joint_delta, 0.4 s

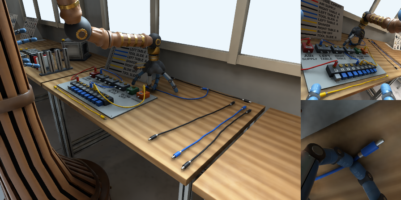R joints -54 19 66 74 -18 -82 -30, 610 -180 5, 0 0 -100, 93 36 0, 0, tips 0 -9 166, 139 0 161, 1 10 166, -140 0 161. L joints 13 -56 33 98 126 -90 34, 123 297 244, 84 -55 2, -19 -26 95, 195, tips 0 110 179, 110 0 179, 0 -109 179, -109 0 179. Torso joints 622. Camera -220 -1006 505, 63 64 -44, 72 -70 0

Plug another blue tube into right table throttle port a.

R499498500501502500500500t500507494i501500499m499491493r500500500 Lt500501500i500500500m500500500r499500500
